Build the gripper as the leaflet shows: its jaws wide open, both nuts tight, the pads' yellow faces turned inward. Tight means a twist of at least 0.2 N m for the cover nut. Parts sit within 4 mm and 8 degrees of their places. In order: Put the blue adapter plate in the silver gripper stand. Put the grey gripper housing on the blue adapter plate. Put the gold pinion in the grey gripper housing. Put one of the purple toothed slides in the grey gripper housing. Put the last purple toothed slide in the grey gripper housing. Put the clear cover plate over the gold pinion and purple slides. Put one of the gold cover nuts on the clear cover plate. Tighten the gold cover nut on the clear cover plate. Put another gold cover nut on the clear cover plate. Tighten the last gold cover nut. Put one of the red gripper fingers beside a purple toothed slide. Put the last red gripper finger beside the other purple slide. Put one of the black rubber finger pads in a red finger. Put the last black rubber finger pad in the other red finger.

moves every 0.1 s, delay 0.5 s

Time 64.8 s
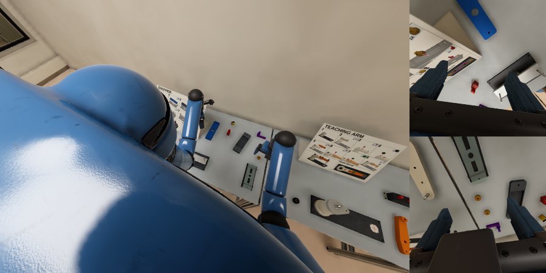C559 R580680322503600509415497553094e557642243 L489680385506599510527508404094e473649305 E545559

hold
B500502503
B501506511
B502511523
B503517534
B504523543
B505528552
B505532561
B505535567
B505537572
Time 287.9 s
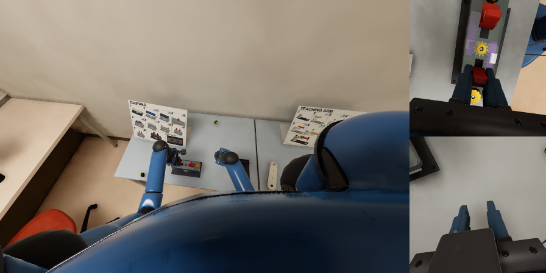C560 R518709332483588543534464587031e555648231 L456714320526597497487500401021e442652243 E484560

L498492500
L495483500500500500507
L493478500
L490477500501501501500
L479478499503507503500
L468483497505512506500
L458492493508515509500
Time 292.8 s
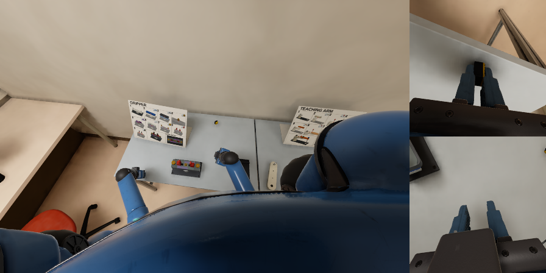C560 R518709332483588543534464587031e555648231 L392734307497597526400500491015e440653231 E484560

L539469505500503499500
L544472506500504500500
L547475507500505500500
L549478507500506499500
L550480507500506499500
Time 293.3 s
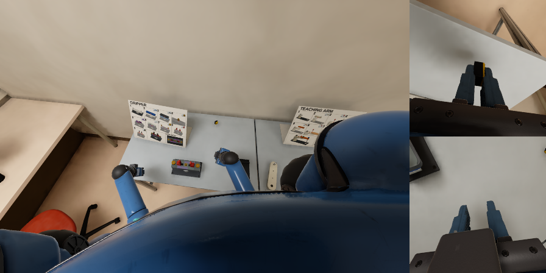C560 R518709332483588543534464587031e556648231 L397719308497596526400499491015e443653227 E484560

L550481507500506500500
L551482507500506500500
L552483508500506499500
L553485508500506499500
L552487508500505499500
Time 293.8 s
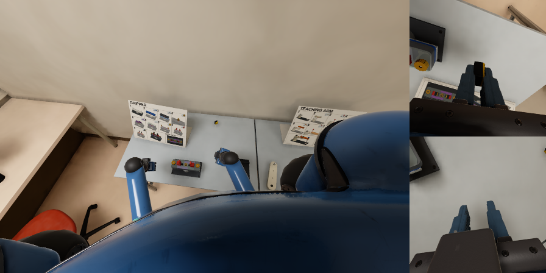C560 R518709332483588543534464587031e555648231 L421704311498597526400499499015e445652220 E484560

L552490507500503499500
L550495507500502499500
L542504506
L533511505500500498500
L520515503
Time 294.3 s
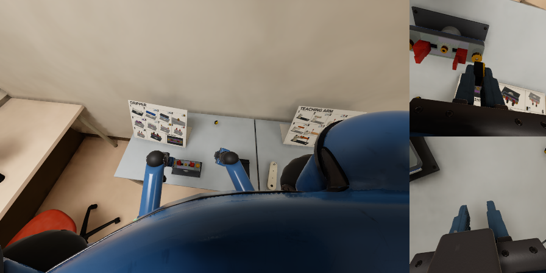C560 R518709332483588543534464587031e555648231 L449694315500596526400498510015e441652222 E484560

L509515501
L503509501
L500503500
hold
hold
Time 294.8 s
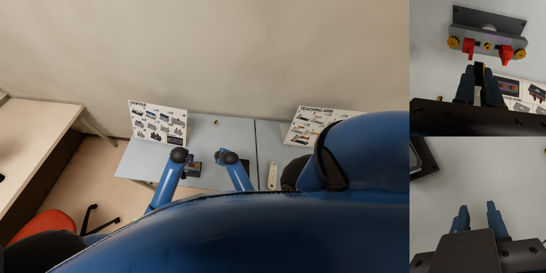C560 R518709332483588543534464587031e555648231 L473694318502596526401499512015e442653230 E484560

hold
L500501500
L500503500
L500504499
L499505499
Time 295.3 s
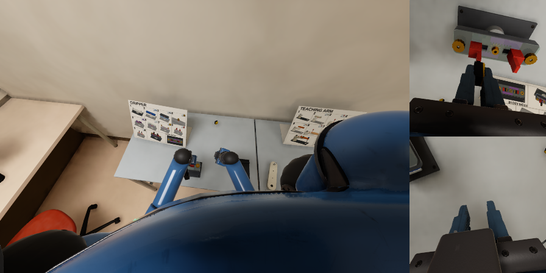C560 R518709332483588543534464587031e555648231 L475698319503596526401500513015e443653230 E484560

L499505500
L500505500
L501504500
L500504500
L500505500
L500505499
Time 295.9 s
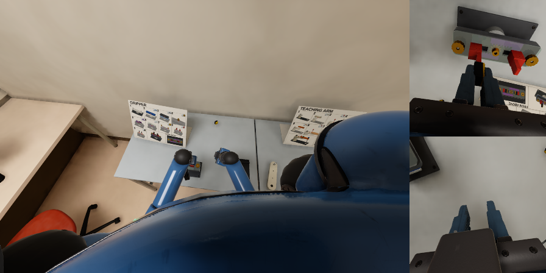C560 R518709332483588543534464587031e555648231 L475700319503596526401500513015e442653230 E484560

L500505499
L500505500
L500505500
L500504500
L500505500
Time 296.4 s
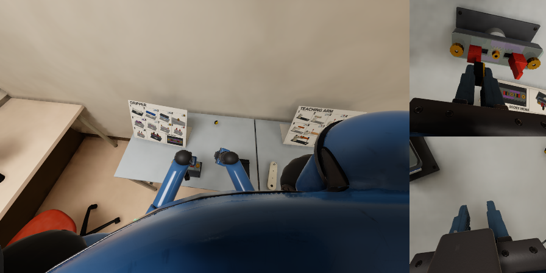C560 R518709332483588543534464587031e555648231 L475702319503596526401500513015e442653230 E484560

L500505500
L500504500
L500504500
L500503500
hold
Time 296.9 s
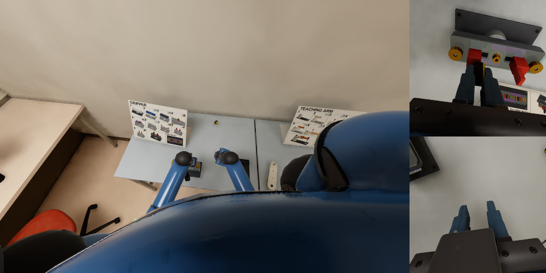C560 R518709332483588543534464587031e555648231 L475705318503596526401500513015e442653229 E484560

hold
L500500501
hold
hold
hold
